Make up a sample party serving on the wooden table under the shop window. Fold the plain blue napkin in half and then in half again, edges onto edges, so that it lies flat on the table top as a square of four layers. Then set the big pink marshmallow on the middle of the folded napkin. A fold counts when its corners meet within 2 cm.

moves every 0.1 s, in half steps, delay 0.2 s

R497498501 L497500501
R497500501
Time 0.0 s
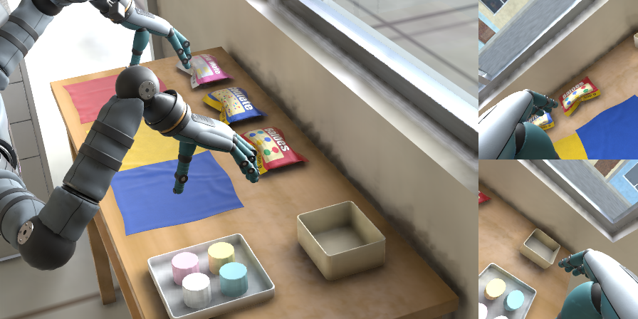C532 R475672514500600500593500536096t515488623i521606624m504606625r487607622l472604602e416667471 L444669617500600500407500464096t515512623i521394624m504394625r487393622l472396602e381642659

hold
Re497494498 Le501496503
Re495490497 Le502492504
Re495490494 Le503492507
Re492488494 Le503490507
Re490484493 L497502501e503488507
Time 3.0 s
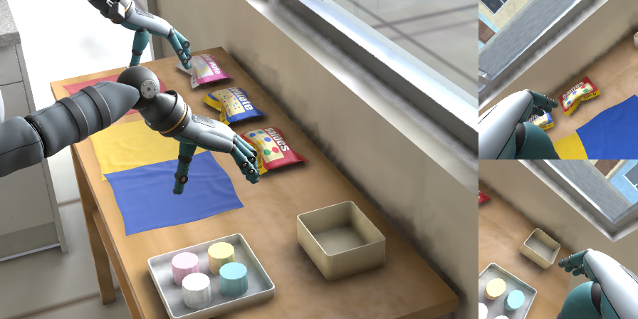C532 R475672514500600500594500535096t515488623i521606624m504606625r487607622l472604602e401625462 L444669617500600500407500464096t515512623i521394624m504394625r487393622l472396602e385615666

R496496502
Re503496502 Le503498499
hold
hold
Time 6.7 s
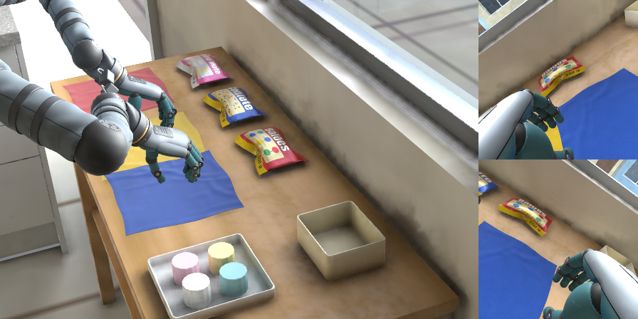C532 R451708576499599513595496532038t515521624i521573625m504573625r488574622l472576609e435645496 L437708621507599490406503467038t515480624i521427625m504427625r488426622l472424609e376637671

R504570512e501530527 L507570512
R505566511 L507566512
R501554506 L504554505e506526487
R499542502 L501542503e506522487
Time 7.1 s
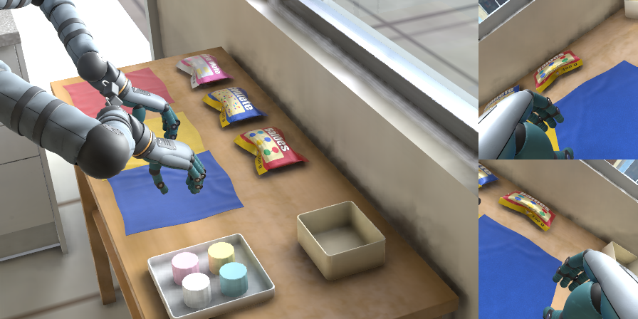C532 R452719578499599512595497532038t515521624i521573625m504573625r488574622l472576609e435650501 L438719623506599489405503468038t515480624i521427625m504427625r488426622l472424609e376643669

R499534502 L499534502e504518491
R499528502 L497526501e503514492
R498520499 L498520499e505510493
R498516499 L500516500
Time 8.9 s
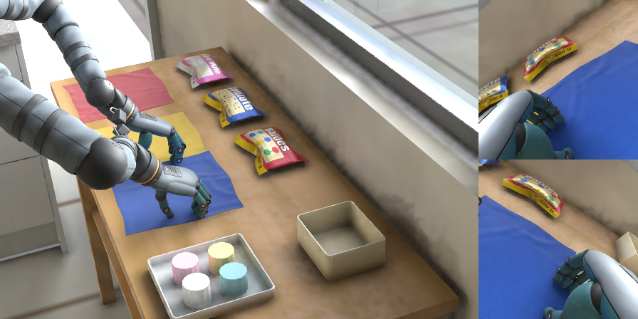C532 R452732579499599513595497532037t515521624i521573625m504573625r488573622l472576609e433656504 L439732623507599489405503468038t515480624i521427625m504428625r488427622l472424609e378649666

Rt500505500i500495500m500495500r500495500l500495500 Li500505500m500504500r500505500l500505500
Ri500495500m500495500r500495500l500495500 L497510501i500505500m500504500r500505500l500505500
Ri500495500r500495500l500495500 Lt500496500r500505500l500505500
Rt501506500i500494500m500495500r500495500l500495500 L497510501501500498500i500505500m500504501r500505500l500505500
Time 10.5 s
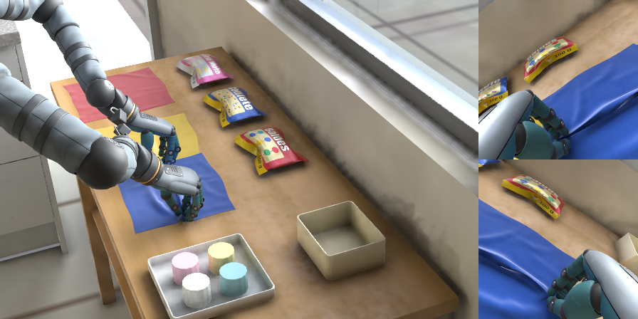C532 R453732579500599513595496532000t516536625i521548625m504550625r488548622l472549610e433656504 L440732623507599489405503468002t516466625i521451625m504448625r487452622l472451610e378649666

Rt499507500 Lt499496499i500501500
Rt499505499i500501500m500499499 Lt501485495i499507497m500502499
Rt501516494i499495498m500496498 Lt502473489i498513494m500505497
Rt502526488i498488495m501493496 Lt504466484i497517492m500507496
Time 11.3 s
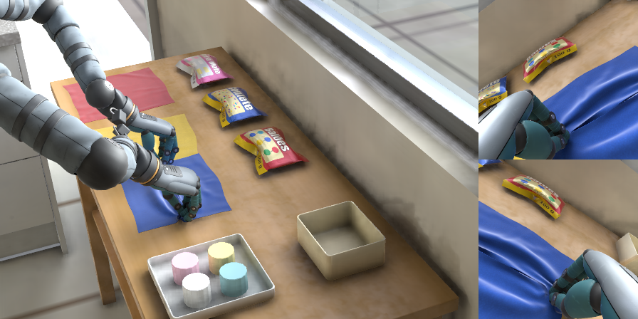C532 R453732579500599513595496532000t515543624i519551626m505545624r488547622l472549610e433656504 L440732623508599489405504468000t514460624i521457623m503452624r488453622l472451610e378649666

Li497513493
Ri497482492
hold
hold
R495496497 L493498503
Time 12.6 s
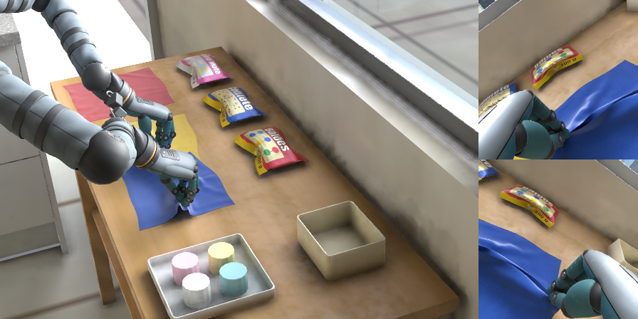C532 R453720579500599513595496531000t515543624i521550625m504543624r488547622l472549610e435650501 L439720623507599489405504468000t512455623i522454624m503451625r488453622l472451610e376642669

Rt503522490i499486494
Rt500503499i500498499m500506501r500504500l500504500
Rt501503499i499496498
Rt501507498i498494498m500504501
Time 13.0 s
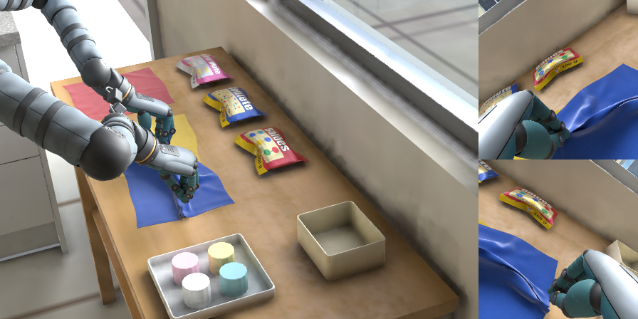C532 R453720579500599513595496531000t515545623i522551626m504544624r488547622l472549610e435650501 L439720623507599489405503468000t512455623i522454624m503451625r488453622l472451610e376642669

Rt502520491i498486494m500498499
Rt501515494i499488495m500499499
Rt500502499i500494498m500502501
Rt500498500i501497499m500503502
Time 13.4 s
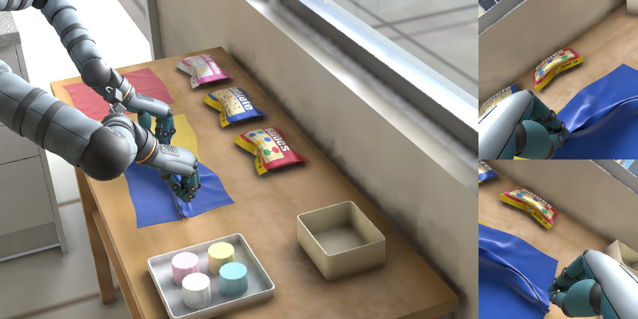C532 R453720579499599513595497531000t515546623i520553626m504547624r488551622l472553610e435650501 L439720623507599489405503468000t512455623i522454624m503451625r488453622l472451610e376642669

hold
hold
Rt499501499
hold
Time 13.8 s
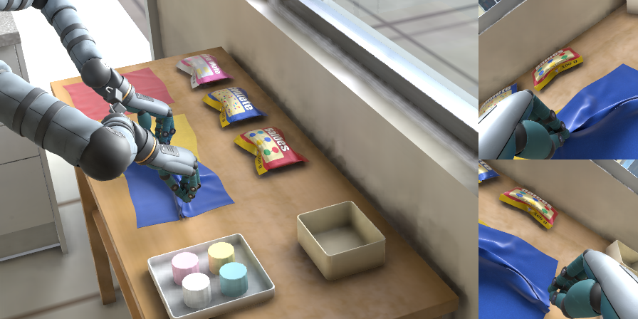C532 R452720579499599513595497531000t515544623i522553626m504548625r488551622l472553610e435650501 L439720623507599489405503468000t512455623i522454624m503451625r488453622l472451610e376642669

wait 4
R498500506t499499500i500499500m499503501r500502500l500502500
R498502511t499491501i501508501m499510501r500509500l498509500
R498506511498498499500t499482501i501516500m499522503r500516501l499514500
R498510511t500480501i499517500m500515500r500518500l500516500
R498514511498498499500t500486500i499512499m501512499r500511499l501511500
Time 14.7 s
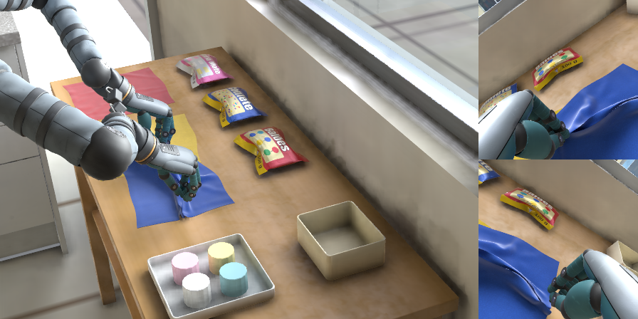C532 R452720580499599513595497532001t514539623i522556627m503554626r488556622l471558610e435651503 L439720623507599489405503468000t512455623i522454624m503451625r488453622l472451610e376642669

R497516508i499506498r500506499l501507500
R498520503t500499500
R499520502500498500500r500501500
R499522502t501501501
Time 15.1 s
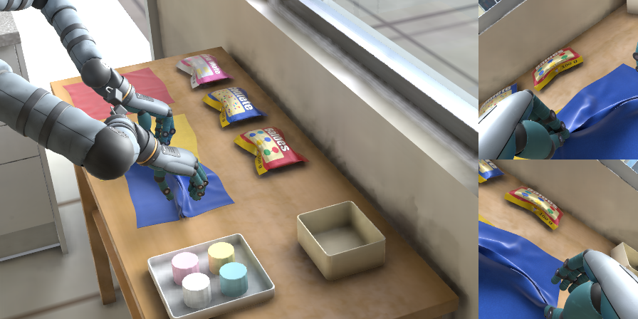C532 R452724582500599511594496533032t514522624i522570626m504570625r488570621l472572610e435653505 L439720623507599489405503468000t512455623i522454624m503451625r488453622l472451610e376642669

R497522501
R498520499
R498518499
R498514499
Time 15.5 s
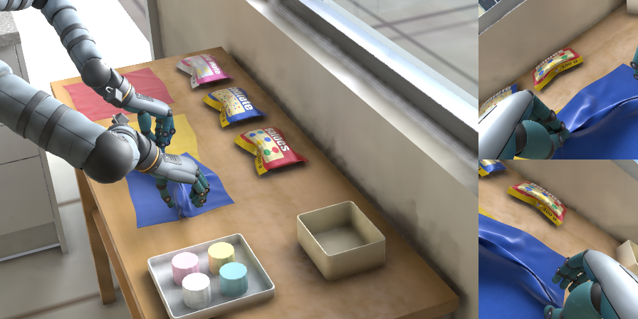C532 R452729583499599511594497534032t515523625i522571625m504570625r488571621l472573610e434656506 L439720623507599489405503468000t512455623i522454624m503451625r488453622l472451610e376642669

R498512499
R498510499
R497510501
hold
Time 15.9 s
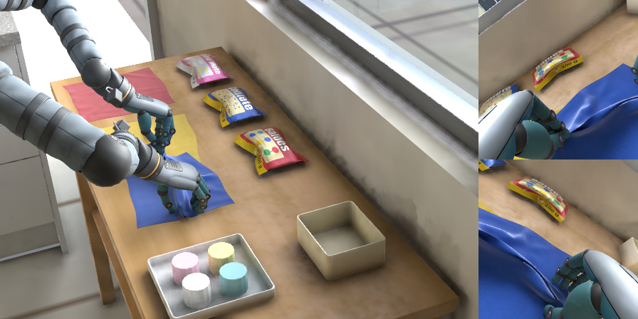C532 R453732582500599511594497534032t515523625i522571625m504570625r488571621l472573610e434657507 L439720623507599489405503468000t512455623i522454624m503451625r488453622l472451610e376642669

hold
Rt501500500
R498510496
Rt502500499
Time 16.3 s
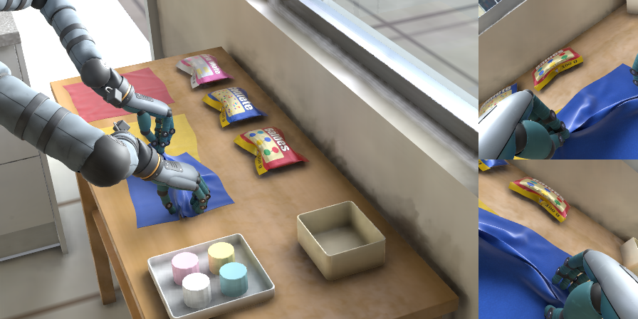C532 R453732583499599511594497534032t514523625i522571625m504570625r488571621l472573610e434657507 L439720623507599489405503468000t512455623i522454624m503451625r488453622l472451610e377642669

hold
Rt501504500i499497500m500496500r500496500l500497500
Ri499496500r500495500l500496500
Ri500496500m500496500l500495500
Rt501504500i500496500m500496500r500495500l500494500
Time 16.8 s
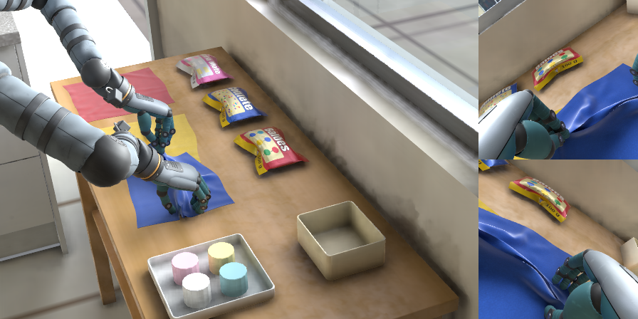C532 R453732583499599511594497534031t514523624i521569625m504568625r488569621l472571610e434657507 L439720623507599489405503468000t512455623i522454624m503451625r488453622l472451610e377642669

Rt501504500i500496500m500496500r500495500l500494500
Rt501504500i500496500m500496500l500494499
Rt501505500i500495500m500496500r500495500l501493499
Rt501505500i500495500m500496500r500495500l501494500
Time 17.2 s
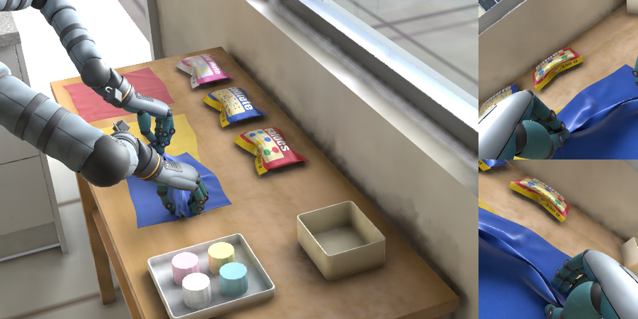C532 R452732583499599511594497534024t514525624i521564625m504563625r488563621l472564610e434657507 L439720623507599489405503468000t512455623i522454624m503451625r488453622l472451610e376642669

Rt501506500i500495500m500496500r500495500l500495500
Rt501506500i500495500m500496500r500495500l500496500
Rt500507500i500495500m500496500r500495500l500495500
Rt500507500i500495500m500496501r500495500l500495500
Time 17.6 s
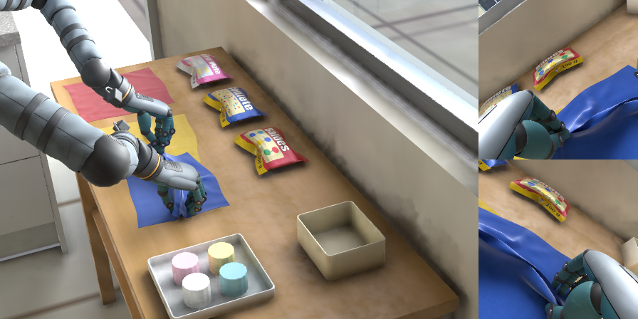C532 R452732583499599511594497534016t515527625i521558625m504558625r487557621l472557609e434657507 L439720623507599489405503468000t512455623i522454624m503451625r488453622l472451610e377642669

Rt500508500i500495500m500496501r500495500l500495500
Rt500508499i500495499m500495500r500495500l500496500
Rt500508499i500494499m500495500r500495500
Rt500507499m500496500
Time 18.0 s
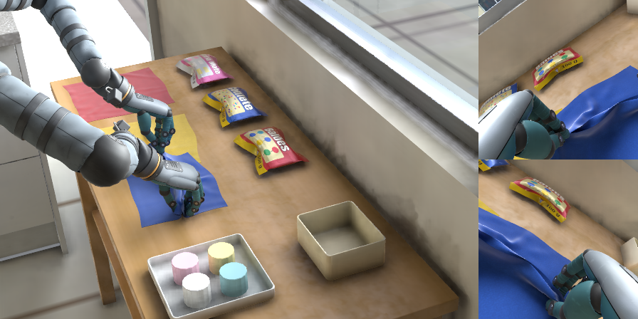C532 R453732583499599512594497534004t515534625i521553626m504553625r487551622l472551609e434657507 L439720623507599489405503468000t512455623i522454624m503451625r488453622l472451610e377642669

Rt500504500i500496499m500496501
Rt501510497i499495498m500499499
R496510495t502522491i498489495m500496497
Rt504533484i498483492m501493496
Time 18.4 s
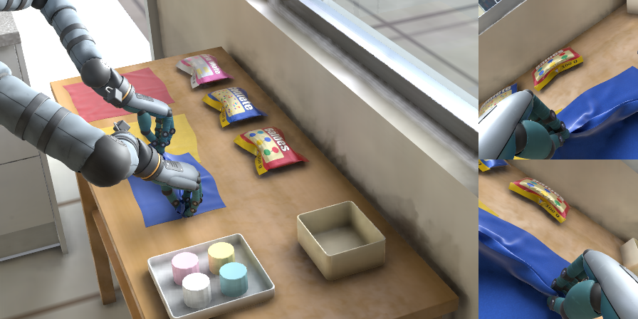C532 R453732583500599512594496534000t515537625i521550625m504548625r487547622l472549609e434657507 L439720623507599489405503468000t512455623i522454624m503451625r488453622l472451610e376642669

Rt504533484i498482491
Rt504532485i499481492
hold
hold
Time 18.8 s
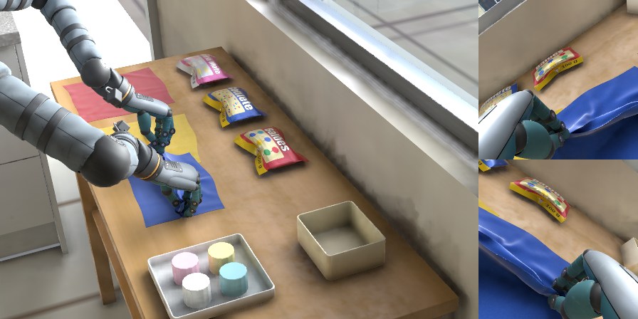C532 R453732583500599512594496534000t516539624i522551626m505548624r487547622l472549609e433657507 L439720623507599489405503468000t512455623i522454624m503451625r488453622l472451610e376642669

hold
hold
hold
R498496496e506492502 L498498499
R499484494 L498496499
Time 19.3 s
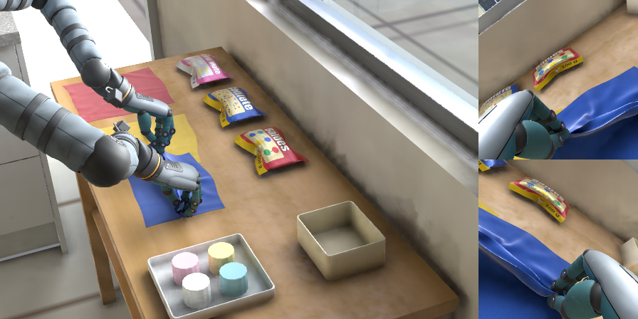C532 R453732583500599512594496534000t516538625i522550626m505548625r487547622l472549609e433657507 L439720623507599489405503468000t512455623i522454624m503451625r488453622l472451610e377642669

R501468496500502500500 L500492500
R498458496 L498490499
R499454494500502500500 L496486499
R505452496 L500480500500498500500
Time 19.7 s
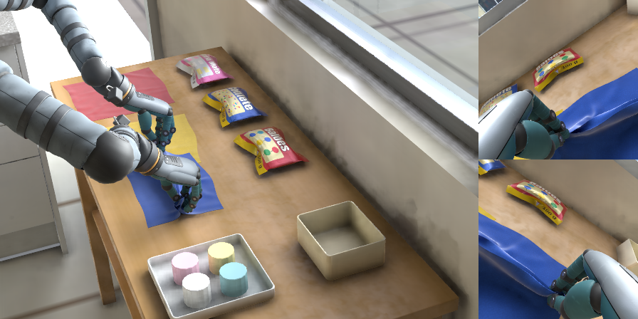C532 R453726582499599511594497533000t516539625i522550626m505548625r487547622l472549609e435654506 L439718623507599489405503468000t512455623i522454624m503451625r488453622l472451610e376641669

R521446497 L520464499
R539436500e516456494 L542448499
R546432500e518450495 L550444501500498500500
R549436499500498500500 L553448500
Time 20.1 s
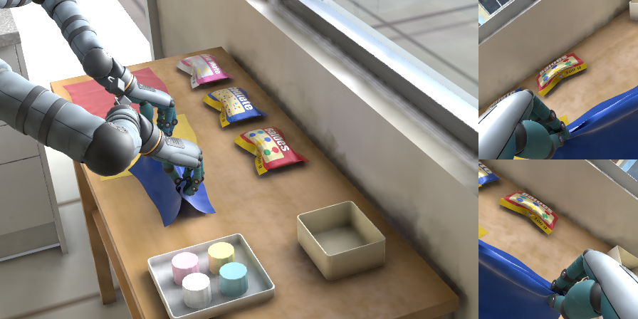C532 R458714582500599511595497532000t516539625i522550626m505548625r487547622l472549609e437647503 L444711623507599489406503467000t512455623i522454624m503451625r488453622l472451610e378637669

R558450501 L560462500
R569464501 L568476503501498498500e542484473
R577482501500498500500 L573488504e547488467
R580492504 L573494504500498500500
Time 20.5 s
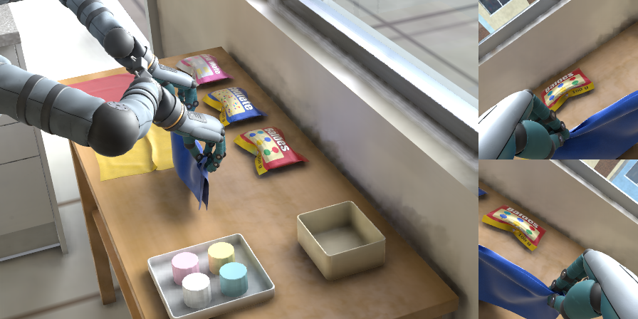C532 R471703582499599511594497533000t516539625i522550626m505548625r487547622l472549609e440639502 L458703624507599489406503466000t512455623i522454624m503451625r488453622l472451610e386632666

R575496503499498497500 L567496502
R565494503 L559496502
R555494501 L548498501501498498500
R542496502 L536498500
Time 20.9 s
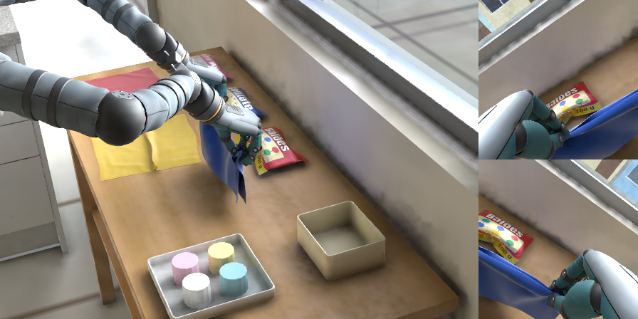C532 R488702582499599511594497535000t516539625i522550626m505548625r487547622l472549609e441637507 L473702624507599489406502465000t512455623i522454624m503451625r488453622l472451610e394632658

R522498500e506492519 L517498500
Re503494509 L502498501
hold
R496500499
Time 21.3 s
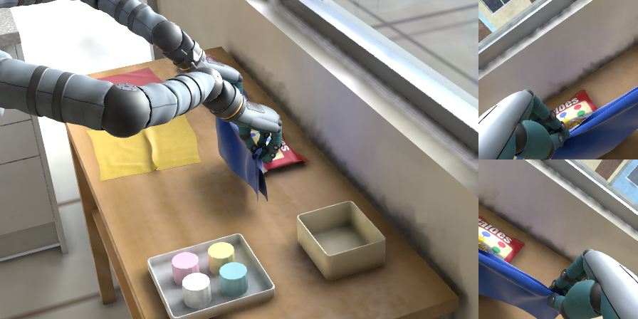C532 R494701583500599511594497535000t516539625i522550626m505548625r487547622l472549609e442636509 L479701624507599490407503464000t512455623i522454624m503451625r488453622l472451610e397632655

hold
hold
R497500501
R494500501500498500500 L496502502
